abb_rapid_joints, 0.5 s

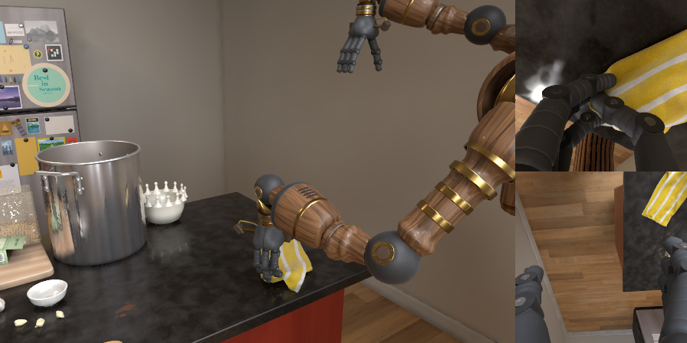R joints 111 -21 6 8 -116 -67, 667 15 1461, 0 0 -100, 0 100 0, 126, tips 0 -75 145, 23 74 147, 0 74 147, -23 74 147. L joints 17 33 84 35 -100 120, 534 459 956, 4 -4 -100, 54 -84 6, 0, tips 0 -2 141, 23 6 142, 0 -15 150, -23 6 142. Torso joints 908. Camera -248 1031 1514, 79 -54 -28, -56 -83 0
T_ROB_R: MoveAbsJ [111.4,-21.0,6.3,8.4,-116.1,-66.6], vmax, fine, tool0;
T_ROB_R: g_MoveTo 126.1;
T_ROB_R: Set_thumb [0.0,-75.3,145.1];
T_ROB_R: Set_index [23.0,73.6,146.7];
T_ROB_R: Set_middle [0.0,73.6,146.7];
T_ROB_R: Set_ring [-23.0,73.6,146.7];
T_ROB_L: MoveAbsJ [16.8,33.3,84.5,35.2,-100.1,120.4], vmax, fine, tool0;
T_ROB_L: g_MoveTo 0.0;
T_ROB_L: Set_thumb [0.0,-1.5,140.9];
T_ROB_L: Set_index [23.0,5.9,141.9];
T_ROB_L: Set_middle [0.0,-15.1,149.9];
T_ROB_L: Set_ring [-23.0,5.6,142.0];
Set_torso [908.5];

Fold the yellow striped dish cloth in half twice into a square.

T_ROB_L: MoveAbsJ [18.3,31.7,80.8,30.6,-100.6,115.4], vmax, fine, tool0;
T_ROB_L: g_MoveTo 21.3;
T_ROB_L: Set_thumb [0.0,23.7,144.9];
T_ROB_L: Set_index [23.0,-20.3,146.3];
T_ROB_L: Set_middle [0.0,-23.0,146.8];
T_ROB_L: Set_ring [-23.0,-17.5,146.3];
